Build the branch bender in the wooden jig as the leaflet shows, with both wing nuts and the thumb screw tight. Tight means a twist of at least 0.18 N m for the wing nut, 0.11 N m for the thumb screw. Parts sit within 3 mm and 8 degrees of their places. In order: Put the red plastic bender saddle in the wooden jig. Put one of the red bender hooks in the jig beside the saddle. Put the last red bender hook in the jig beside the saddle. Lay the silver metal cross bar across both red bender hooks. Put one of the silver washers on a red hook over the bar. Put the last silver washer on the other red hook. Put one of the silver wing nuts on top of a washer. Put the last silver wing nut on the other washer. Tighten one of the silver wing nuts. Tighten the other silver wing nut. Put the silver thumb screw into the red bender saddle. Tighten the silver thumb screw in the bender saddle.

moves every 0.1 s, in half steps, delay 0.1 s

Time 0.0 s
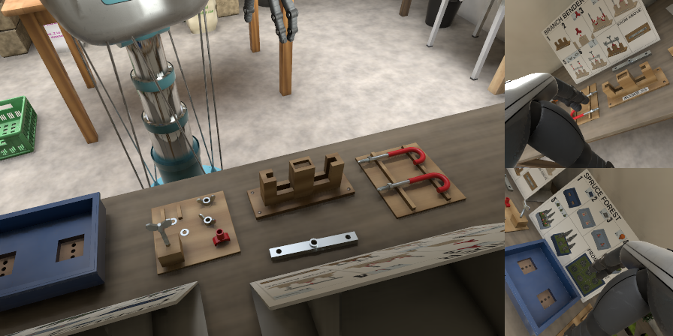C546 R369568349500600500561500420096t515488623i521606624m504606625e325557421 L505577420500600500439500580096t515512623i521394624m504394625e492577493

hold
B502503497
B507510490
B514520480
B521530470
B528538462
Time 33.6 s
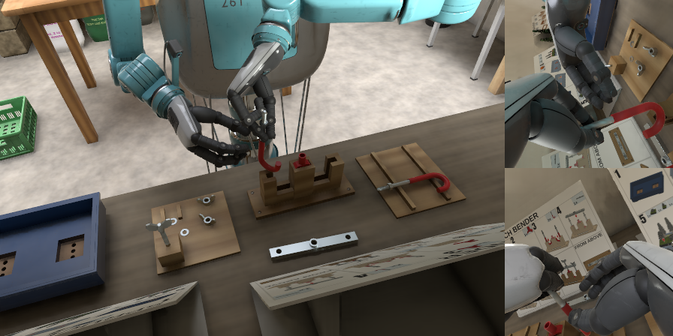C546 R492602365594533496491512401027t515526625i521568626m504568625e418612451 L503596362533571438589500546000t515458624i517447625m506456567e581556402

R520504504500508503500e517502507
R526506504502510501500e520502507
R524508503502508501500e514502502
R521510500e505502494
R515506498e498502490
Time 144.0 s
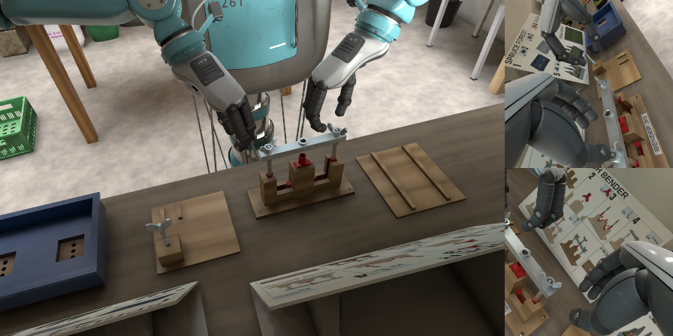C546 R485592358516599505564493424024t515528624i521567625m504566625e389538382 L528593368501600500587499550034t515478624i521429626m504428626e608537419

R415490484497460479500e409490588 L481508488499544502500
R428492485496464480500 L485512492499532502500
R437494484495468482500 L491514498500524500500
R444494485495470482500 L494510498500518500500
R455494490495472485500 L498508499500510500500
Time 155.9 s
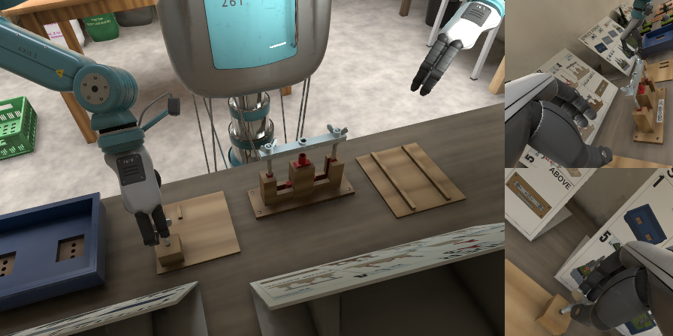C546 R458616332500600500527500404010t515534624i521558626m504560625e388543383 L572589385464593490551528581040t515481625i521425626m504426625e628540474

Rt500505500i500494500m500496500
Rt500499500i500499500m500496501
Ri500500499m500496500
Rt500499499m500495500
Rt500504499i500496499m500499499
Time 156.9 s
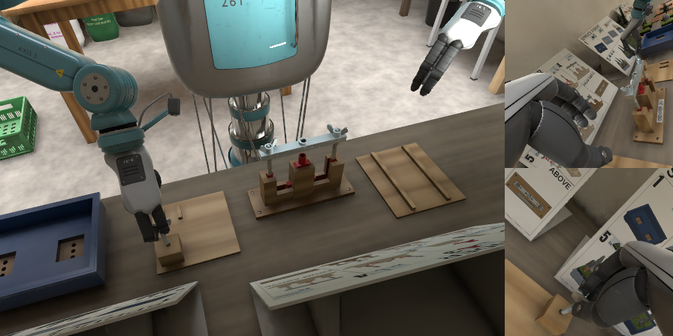C546 R458616332500600500527500404003t515536625i522554626m504555625e388543383 L572589385464593490551528581040t515481625i521425626m504426625e628540474

Ri499493497
hold
hold
R500488500
R500472500
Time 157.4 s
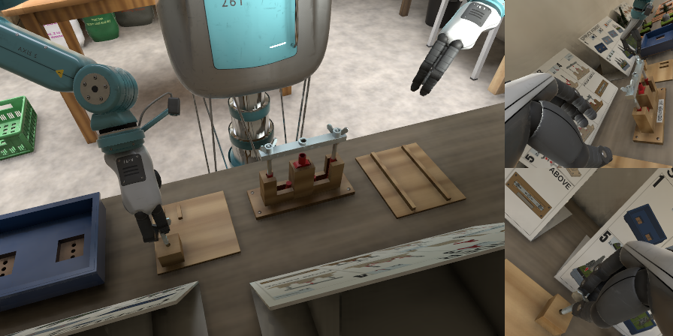C546 R458616332500600500527500404003t515536624i521553625m504555625e388543383 L572589385464593490551528581040t515481625i521425626m504426625e628540474

R503450500500498500500
R509432505502494501500e493466505
R527420515500484500500e503460500
R545414524500474500500
R565414535500468500500
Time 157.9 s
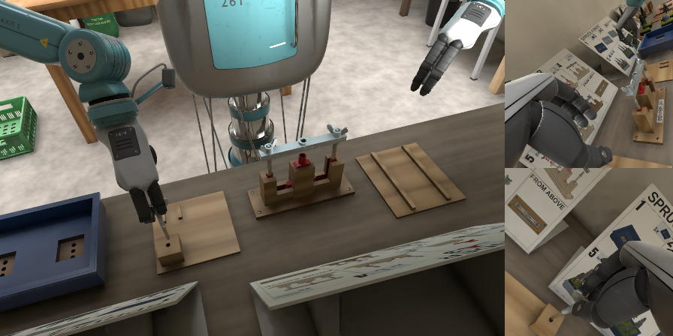C546 R462600334500600500535500406003t515536624i521553625m504555625e387534384 L572589385464593490551528581040t515481625i521425626m504426625e628540474

R577418543500466500500
R587426550500464500500
R593434552500464500500e549458474
R597444556500464500500e560460471
R602452557501464498500t502511497i499493497e566466470
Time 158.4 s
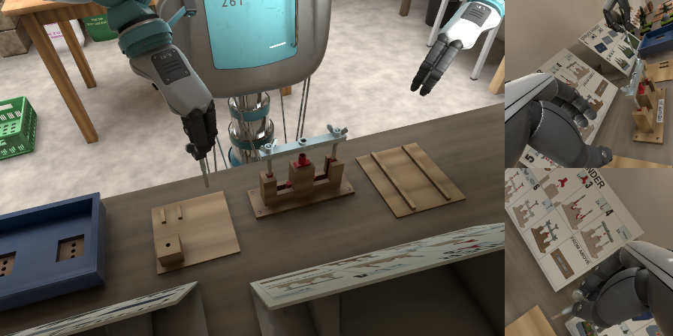C546 R484580346500600499563500422003t515536624i521553625m504555625e398524377 L572589385465593490551528581040t515481625i521425626m504426625e628540474

R603466558501462498500t502510497m501497499e575476470
R605476560501460498500e580478472
R600498559500458500500
R593514552498458499500m500497499
R569526539501464498500t502511496i499492497
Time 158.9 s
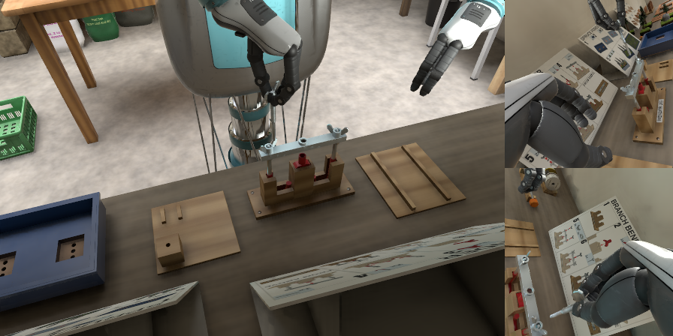C546 R513575363500600500588500453003t515536624i521553625m505555625e419521370 L572589385464593490551528581040t515481625i521425626m504426625e628540474

R544526525501474498500t502513496i499491497m500496499
R520516510m500496498
R506506502500496497500t501509497i499493497m500497498
hold
Rm500497499
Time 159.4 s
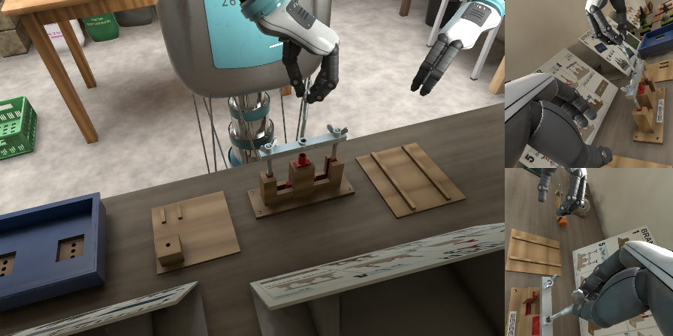C546 R519579367501600500593499464003t515536624i521553625m504555625e423524368 L572589385464593490551528581040t515481625i521425626m504426625e628540474

Rt502509497
R497504500498504499500
R497506500498506499500
R497508500498504499500
R500510500498502499500
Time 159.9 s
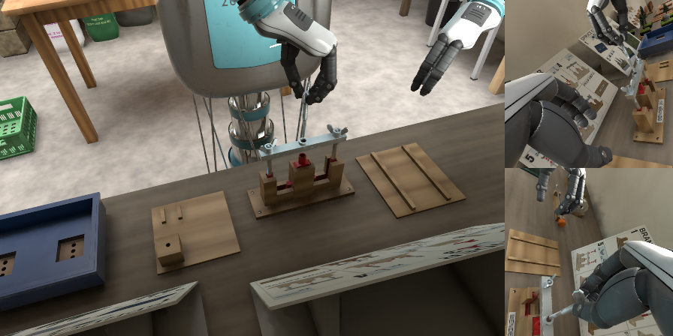C546 R519580367502600499592498461003t515536624i521553625m504555625e423525368 L572589385464593490551528581040t515481625i521425626m504426625e628540474

R500512500
R500512500
R500510500
R500510500
R500512500
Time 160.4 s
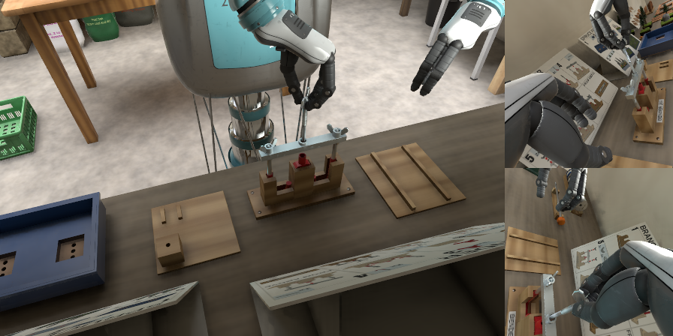C546 R519583367502600499592497461003t515536624i521553625m504555625e423526368 L572589385464593490551528581040t515481625i521425626m504426625e628540474

R500512500
R500512500
R500512500
R500510500
R500510500e503500500
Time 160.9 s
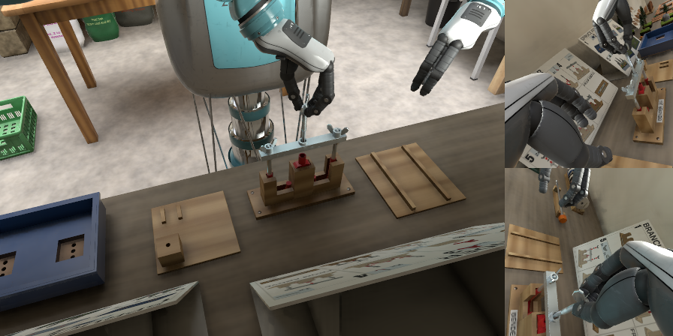C546 R519586366502600499592497461003t515536624i521553625m504555625e423528368 L572589385464593490551528581040t515481625i521425626m504426625e628540474

R500512500e503500500
R500512500
R500512500
R500510500
R500510500
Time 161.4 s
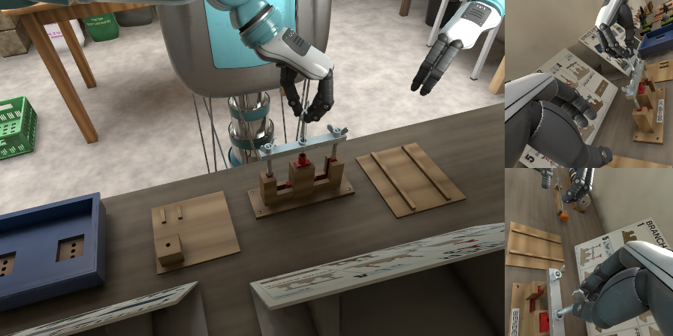C546 R519589367502600499592497461003t515536624i521553625m504555625e424529368 L572589385464593490551528581040t515481625i521425626m504426625e628540474

R500510500
R500510500
R500500500t502511497i500492497
hold
hold
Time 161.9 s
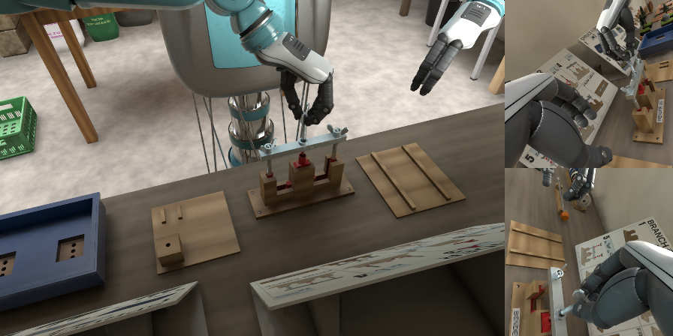C546 R519590367503600499592497461003t515536624i521553625m504555625e424530367 L572589385464593490551528581040t515481625i521425626m504426625e628540474

Rm500497498
hold
hold
R500498500t502509498i499493498
R500494500
R500486500
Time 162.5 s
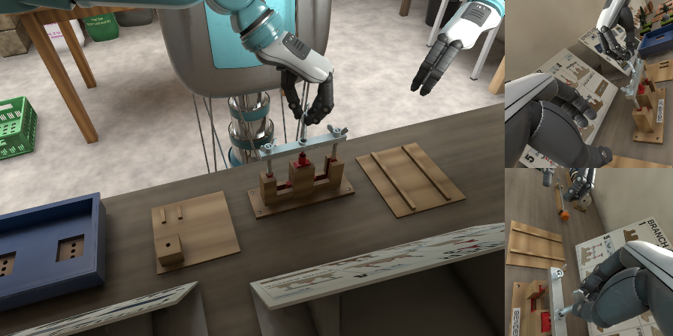C546 R519589367502600499592497461003t515536625i521553626m504555625e424530367 L572589385464593490551528581040t515481625i521425626m504426625e628540474

R500480500
R500478500
R500476500
R500474500
R500474500
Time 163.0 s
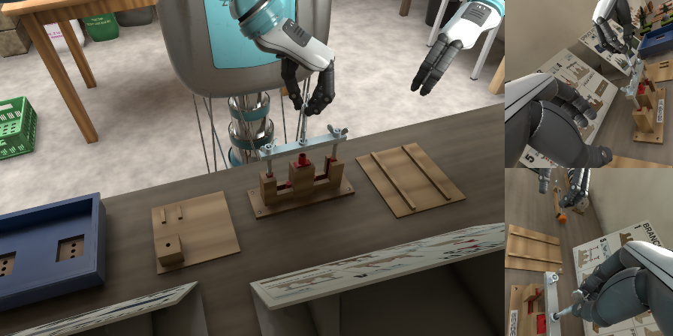C546 R519584367503600499592497461003t515536625i521553626m504555625e423527368 L572589385464593490551528581040t515481625i521425626m504426625e628540474

R500478500
R500480500
R500484500
R500490500
R500496500
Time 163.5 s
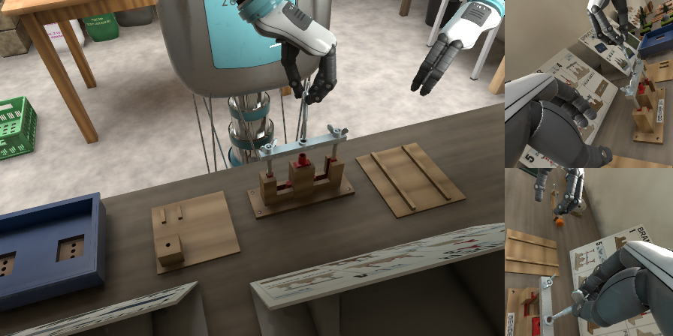C546 R519579367502600499592497461003t515536625i521553626m504555625e423524368 L572589385464593490551528581040t515481625i521425626m504426625e628540474

hold
Rm500498500
hold
hold
R501504498504502501500
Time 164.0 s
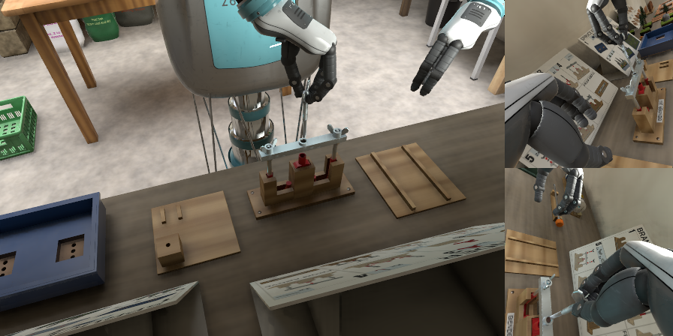C546 R519579367502600499592498461003t515536625i521553626m504555626e423524368 L572589385464593490551528581040t515481625i521425626m504426625e628540474

R501506498506504502500
R501508498506504502500
R501510498
R498512499
R498512499
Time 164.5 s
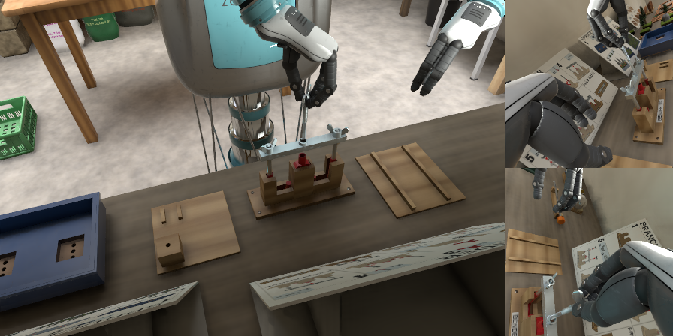C546 R519582366501600503591500459003t515536625i521553626m504555626e424525368 L572589385464593490551528581040t515481625i521425626m504426625e628540474

R500512500
R500512500
R500510500
R500510500
R500512500e503500500
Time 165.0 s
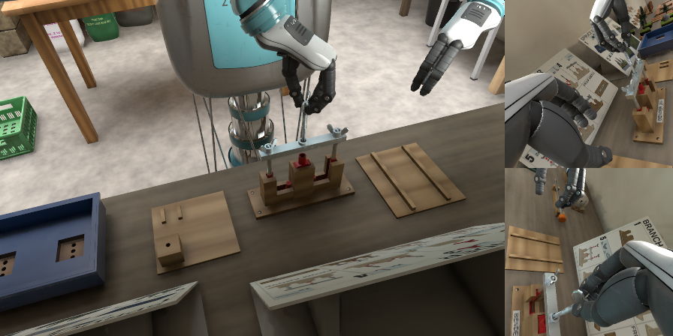C546 R519585366501600503591500459003t515536625i521553626m504555626e424527368 L572589385464593490551528581040t515481625i521425626m504426625e628540474

R500512500
R500510500
R500510500
R500512500
R500512500
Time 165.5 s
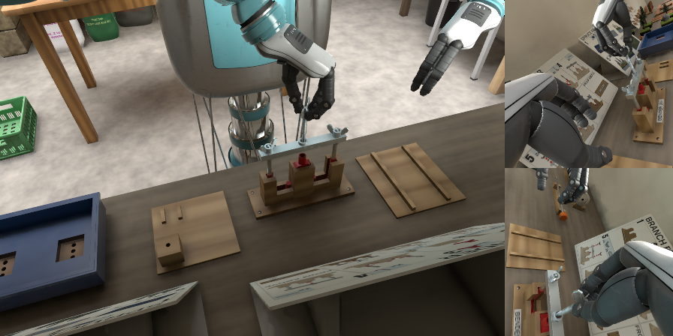C546 R519587366501600503591500459003t515536625i521553626m504555626e424528368 L572589385464593490551528581040t515481625i521425626m504426625e628540474

R500512500
R500512500
R500512500
R500510500
R500500500t501510496i499491496m501497498
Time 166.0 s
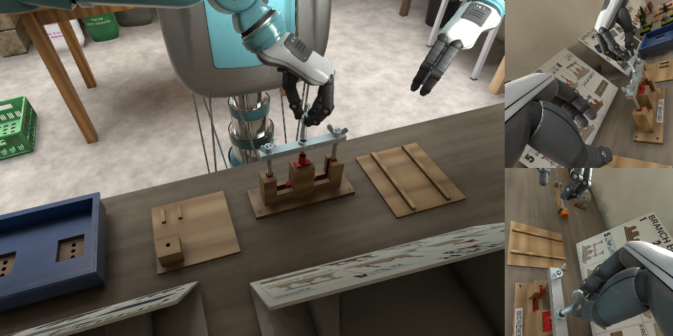C546 R519590366501600502591500459003t515536625i521553626m504555626e424530367 L572589385464593490551528581040t515481625i521425626m504426625e628540474

Rt501511496
R500500500
hold
Rt502511497
hold
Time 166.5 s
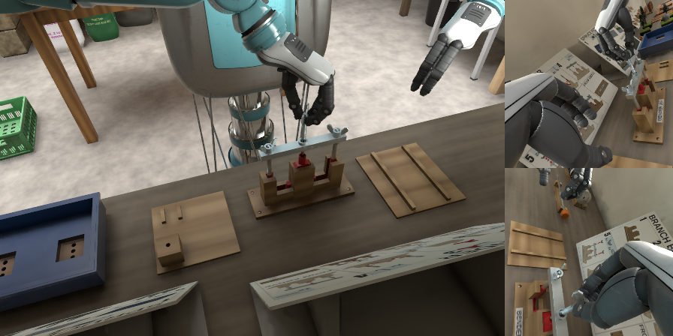C546 R519590366501600503591500459003t514536624i521553625m505555625e424530367 L572589385464593490551528581040t515481625i521425626m504426625e628540474

Rt502510497i500493497
R500498500499500502500t502509497
R499498502496500502500
R500500503494500500500
hold
R502504501497500500500
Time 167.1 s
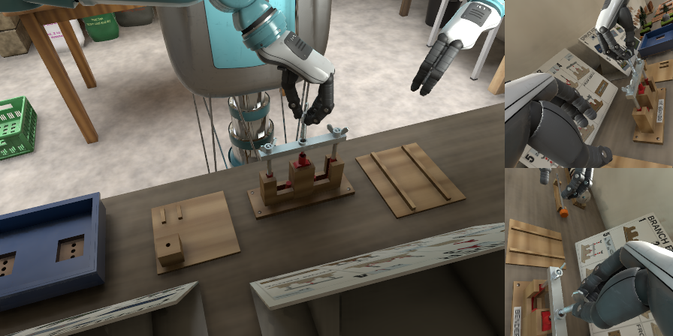C546 R519590366501600500591499459003t515536624i521552625m505555625e425529367 L572589385464593490551528581040t515481625i521425626m504426625e628540474

R500506500
R500508500
R500508500
hold
hold
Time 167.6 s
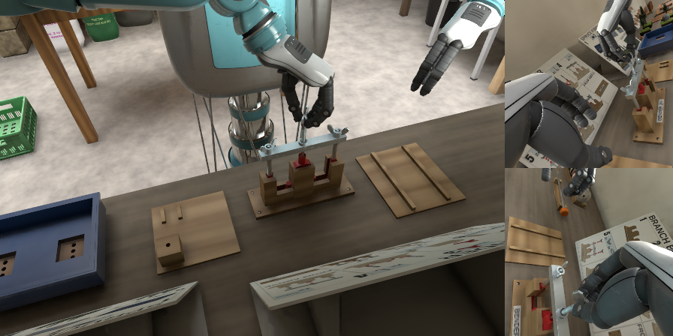C546 R519591366501600499591499459003t514536624i521552625m505555625e425530367 L572589385464593490551528581040t515481625i521425626m504426625e628540474

R500502500500522500500t503510497
R500502500500548500500
R503504500500568500500
R504504498500580500500t503512497i499492497e562500496
R503502497500584500500t504513496m500496499
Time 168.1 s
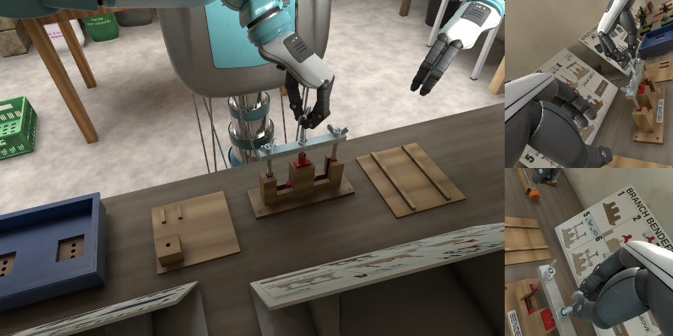C546 R519591366500600499558499419003t514536624i521552625m505555625e433531366 L572589385465593490551528581040t515481625i521425626m504426625e628540474

R503502497500586500500t504514496i499492497
R503504497500586500500e586502509
R503504500499580502500t503510497i499494498m500497499
R503504500499552502500t501503499i500498499m500499499
Rt500499500i500501500m500501500
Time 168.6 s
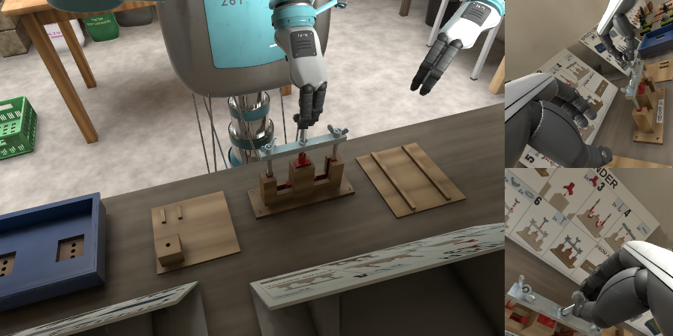C546 R520591366499600499500499400004t514535624i521552625m504555625e451532368 L572589385464593490551528581040t515481625i521425626m504426625e628540474

R500504500t500499500m500501500
Rt501498500i500502500m500502500
Rt500498500i500503500m500503500
Rt501494500i500508500m500507500
Rt500490500i500514500m500511500
